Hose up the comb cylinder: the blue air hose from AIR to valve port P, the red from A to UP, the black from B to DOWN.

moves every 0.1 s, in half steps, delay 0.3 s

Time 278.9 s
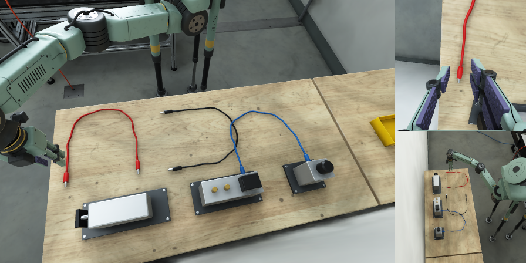C565 R408651296500600500595500531035e433611380

R507530483500516500500
R510558475500518500500
R512576474500516500500
R509570483500510500500
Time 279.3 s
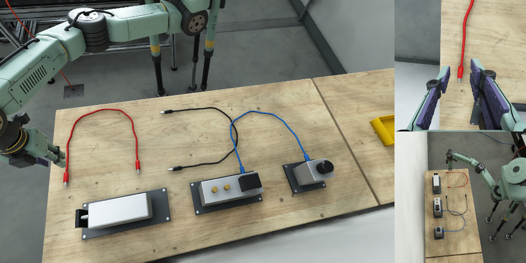C565 R408653295500600500596500527032e433611380

R504550490
R500522498
R500508500
R500500500
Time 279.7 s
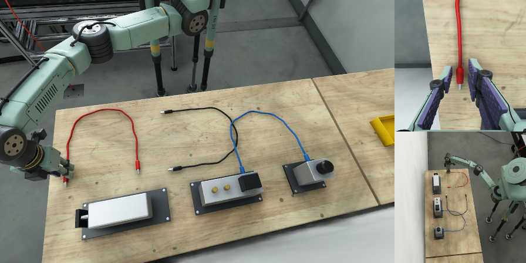C565 R410666291500600501598500518027e434619376

R500500500500500500473
hold
hold
hold
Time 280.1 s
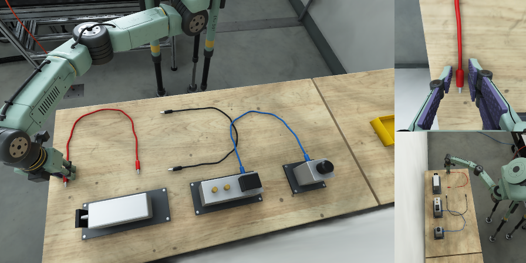C565 R410668290500600500598500518027e433620377

hold
hold
hold
hold
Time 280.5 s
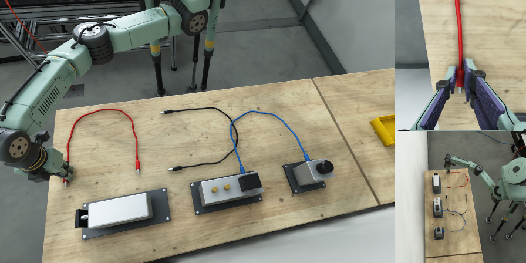C565 R410668290500600500598500518012e433620377

hold
hold
R506486499
R514470498e504478501
R535442493e510462500
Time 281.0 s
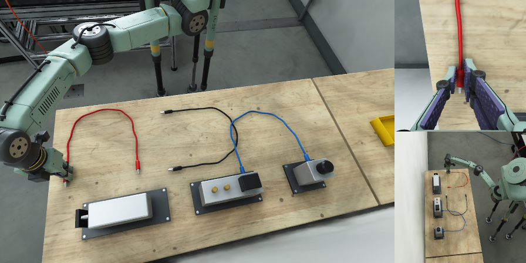C565 R410668290500600500598500518012e433620377

R556430490
R585440487
R604466484
R612488481500498498500
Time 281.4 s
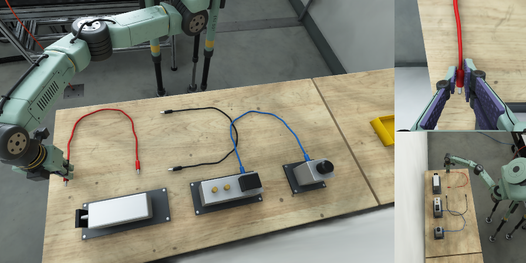C565 R415660290499600500598501518012e434616377

R604500484e512498486
R581504488
R550502491
R523500495
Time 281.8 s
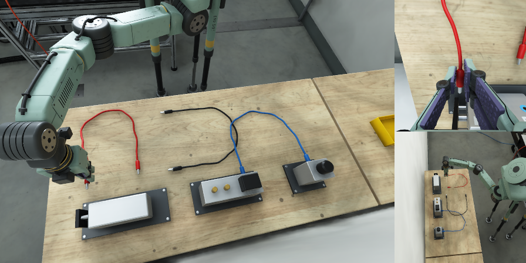C565 R436654286500600500598500519012e436613375

hold
hold
hold
R503504478
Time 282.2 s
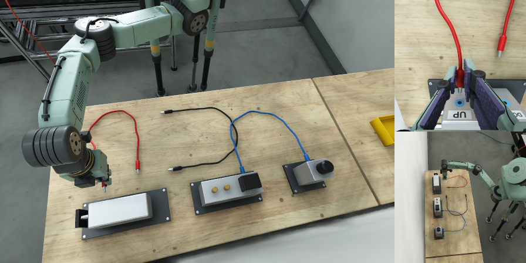C565 R445654285500600500598500519012e438613373

R508508459
R510508459
R506502473498500502500
R501498482
R502498484
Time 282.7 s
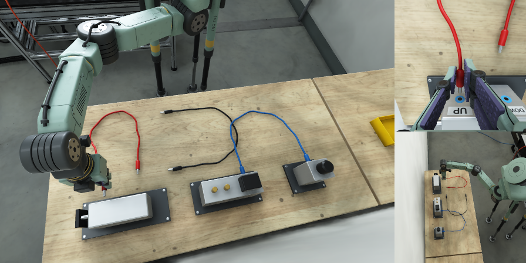C565 R446655281501600500598499519012e442613368

R504500488
hold
hold
hold
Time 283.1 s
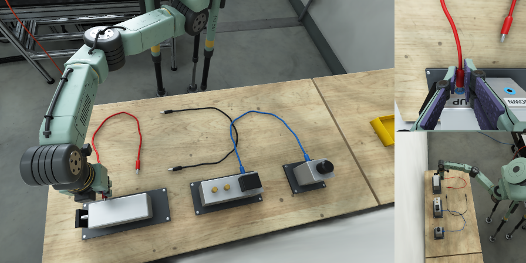C565 R446655276500600500598500519012e446613365

R502500490
R505500483
R505500481
R506500477
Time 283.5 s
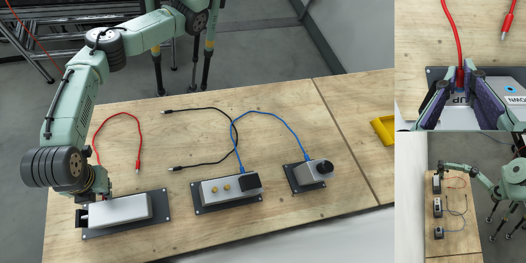C565 R446655276500600500598500519012e447613364

R505502479
hold
hold
R501502496
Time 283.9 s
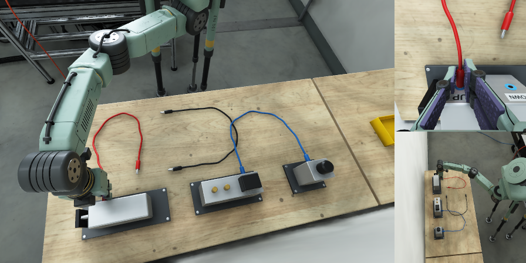C565 R447655274500600501598500519012e450613361

R499500506
R499500506
R499500506
hold
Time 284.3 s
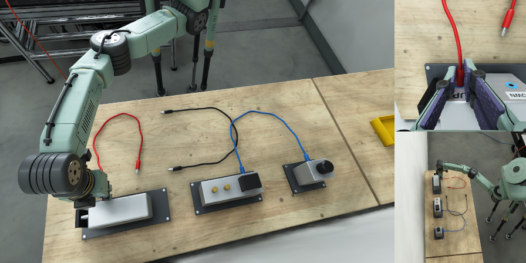C565 R447655274500600501598500519012e450613361

hold
R502500502502500500523
R502500500
hold
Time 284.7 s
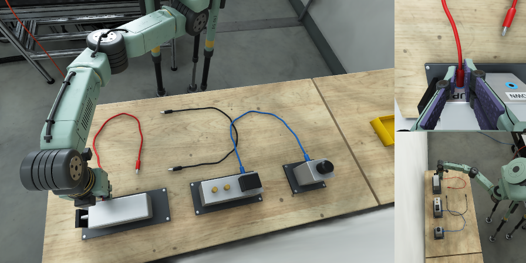C565 R447655274500600499598500519012e448614363

hold
hold
hold
hold
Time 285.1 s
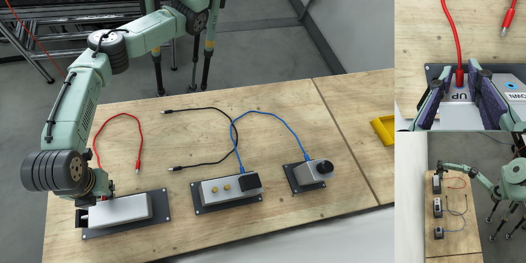C565 R447655274500600500598500519031e449614362

hold
R497486508e495486507
R497470518e487478516
R506448541500506500500e470468536
R518438566500512500500e454468552
R543458586500518500500e439482567
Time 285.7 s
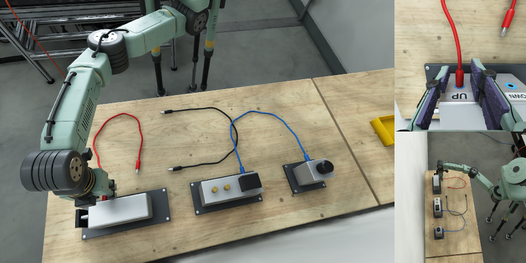C565 R447654274500600500598500519035e449613363

R566492595500520498500e436498571
R571524594502522498500e446508562
R562534586502522498500e455514556
R545532564503518496500e470514538
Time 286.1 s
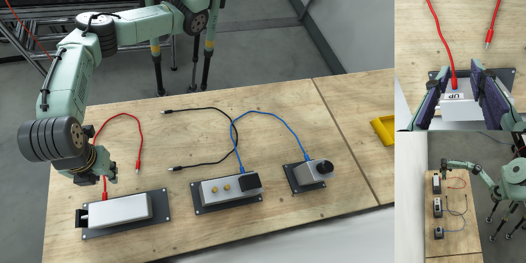C565 R451644286499600499599501511035e440607373

R528524543503512496500
R513514520
hold
hold
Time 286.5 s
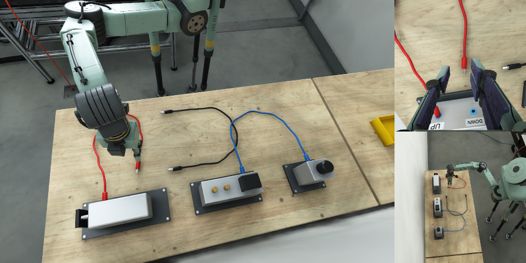C565 R463649303499600499600501497035e430609385

hold
R499516494500498500492
R500532486500496500500
R501558480500496500500
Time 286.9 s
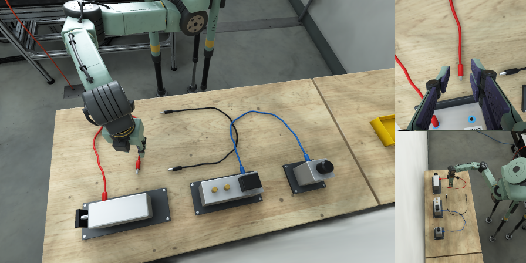C565 R465651306500600500600500495035e429610386

R499574478500496500500
R500570486e500532490
R501548494e498518498
R500524500
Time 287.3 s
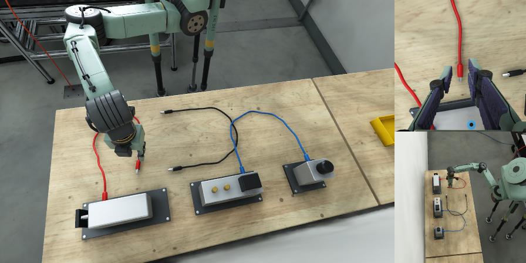C565 R465657303500600500600500497027e429614384

hold
hold
R500500500500500500490
R500500500500500500490
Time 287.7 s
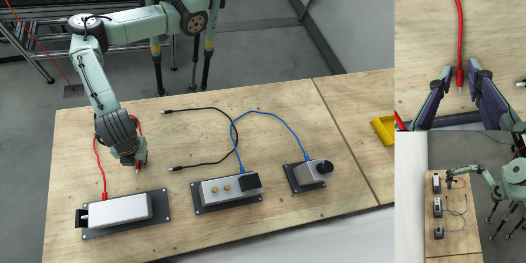C565 R465668301500600500600500498027e429619383

R500500500500500500475
hold
hold
hold
